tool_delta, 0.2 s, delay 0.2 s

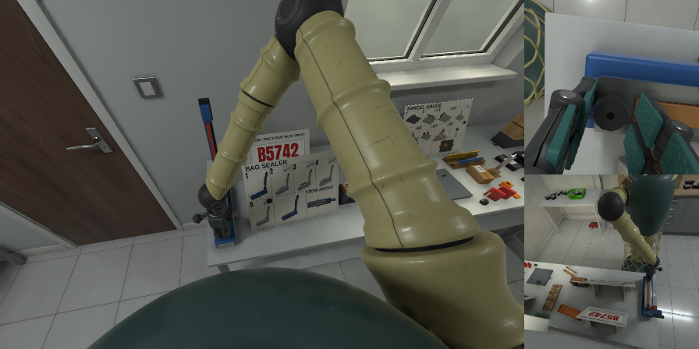R -153 742 358, -1 100 0, -1 0 100, 36. Base. Head -8 49. Camera 847, 0 76 65, 100 0 0

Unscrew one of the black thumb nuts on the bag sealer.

R500499500499499594500 B500500500 E499499
